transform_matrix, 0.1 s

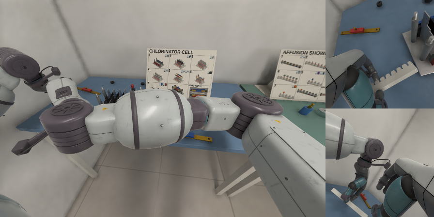R 439 467 175, 39 60 -70, 38 58 72, 40, tips 22 28 153, 30 88 155, 6 88 155. L 460 617 51, -28 -25 -93, -74 -56 37, 12, tips 24 -35 133, 26 -79 135, 9 -55 79. Camera 256 31 421, 71 28 -65, 37 -93 0
right matrix: -0.835 0.385 0.392 0.439 0.550 0.581 0.600 0.467 0.003 0.717 -0.697 0.175; gripper: 0.040; thumb: 0.022 0.028 0.153; index: 0.030 0.088 0.155; middle: 0.006 0.088 0.155
left matrix: 0.613 -0.738 -0.283 0.460 -0.790 -0.562 -0.245 0.617 0.022 0.374 -0.927 0.051; gripper: 0.012; thumb: 0.024 -0.035 0.133; index: 0.026 -0.079 0.135; middle: 0.009 -0.055 0.079

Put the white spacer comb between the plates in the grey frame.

right matrix: -0.808 0.386 0.446 0.423 0.590 0.531 0.609 0.485 -0.002 0.755 -0.656 0.163; gripper: 0.039; middle: 0.006 0.088 0.154
left matrix: 0.664 -0.689 -0.288 0.461 -0.747 -0.598 -0.291 0.622 0.029 0.409 -0.912 0.053; gripper: 0.000; thumb: 0.024 -0.038 0.132; index: 0.027 -0.075 0.133
